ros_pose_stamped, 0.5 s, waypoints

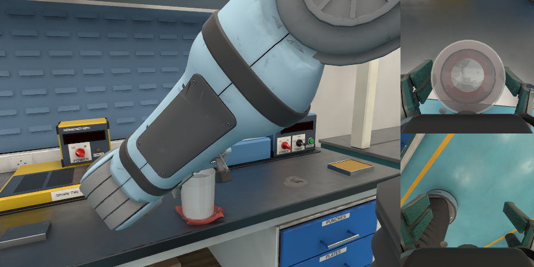R 521 -388 161, 0 0 -100, 0 -100 0, 120. L 383 476 78, 36 43 -83, 77 -64 0, 110. Camera -171 233 339, 90 37 -21, 37 -93 -4
right_pose: {position: {x: 0.5211, y: -0.3875, z: 0.1606}, orientation: {x: 1.000, y: 0.000, z: 0.000, w: 0.000}}
right_gripper: {position: 0.1200}
left_pose: {position: {x: 0.3828, y: 0.4765, z: 0.0781}, orientation: {x: -0.865, y: -0.406, z: -0.266, w: 0.124}}
left_gripper: {position: 0.1100}

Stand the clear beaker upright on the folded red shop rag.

right_pose: {position: {x: 0.5211, y: -0.3877, z: 0.1606}, orientation: {x: 1.000, y: 0.000, z: 0.000, w: 0.000}}
left_pose: {position: {x: 0.3830, y: 0.4764, z: 0.0780}, orientation: {x: -0.865, y: -0.405, z: -0.268, w: 0.128}}
left_gripper: {position: 0.0803}
